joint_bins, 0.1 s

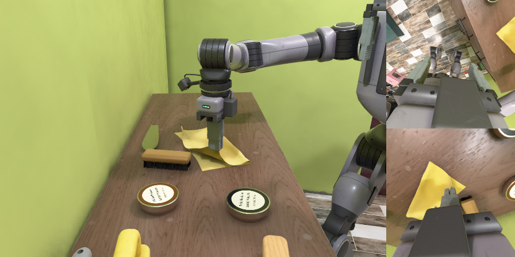R joints 80 40 -69 71 78 -102 -80, 543 -310 55, -1 0 -100, 95 33 -1, 2. L joints 130 2 -98 70 -51 97 -112, 404 -16 271, 0 0 -100, 0 -100 0, 94. Torso joints 262. Camera 1029 138 373, -63 -68 -39, -73 69 -2

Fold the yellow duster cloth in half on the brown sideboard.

128 128 128 127 128 128 128 13 128 128 128 128 128 128 128 255 128
